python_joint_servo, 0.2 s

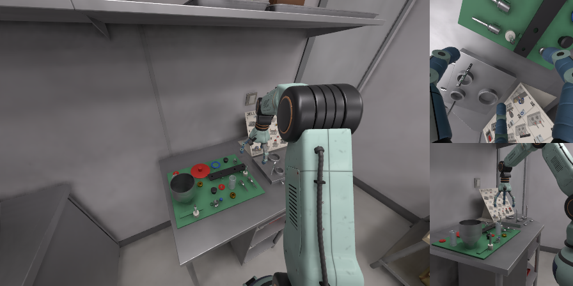R joints 34 24 87 5 63 -26, 436 -295 179, 0 0 -100, 98 -17 0, 124, tips 0 -70 147, 60 35 147, -61 35 147. Torso joints 280. Base. Camera 48 168 665, 70 -39 -60, -49 -87 0
arm.servo_j([0.599, 0.414, 1.510, 0.081, 1.108, -0.456])
arm.gripper.move(0.124)
arm.move_thumb(0.000, -0.070, 0.147)
arm.move_index(0.060, 0.035, 0.147)
arm.move_middle(-0.061, 0.035, 0.147)
torso.move(0.280)
base.move(0.000, 0.000, 0.000)

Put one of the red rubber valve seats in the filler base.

arm.servo_j([0.542, 0.375, 1.584, 0.077, 1.070, -0.401])
arm.gripper.move(0.107)
arm.move_thumb(0.000, -0.064, 0.147)
arm.move_index(0.050, 0.029, 0.147)
arm.move_middle(-0.051, 0.030, 0.147)
